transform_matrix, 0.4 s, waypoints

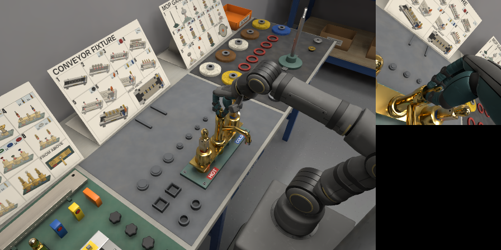R 370 -17 194, 3 -1 -100, 96 -27 3, 5, tips 13 28 104, 20 45 105, 5 46 106. Base. Camera 85 541 779, 41 -56 -72, -81 -59 -1
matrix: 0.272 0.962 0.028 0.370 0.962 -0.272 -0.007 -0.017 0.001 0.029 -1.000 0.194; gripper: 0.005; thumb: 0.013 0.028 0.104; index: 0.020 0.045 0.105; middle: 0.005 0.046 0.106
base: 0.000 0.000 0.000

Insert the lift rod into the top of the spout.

matrix: 0.272 0.962 0.027 0.370 0.962 -0.272 -0.007 -0.017 0.001 0.028 -1.000 0.193; gripper: 0.010; thumb: 0.013 0.026 0.105; index: 0.021 0.048 0.106; middle: 0.006 0.050 0.106
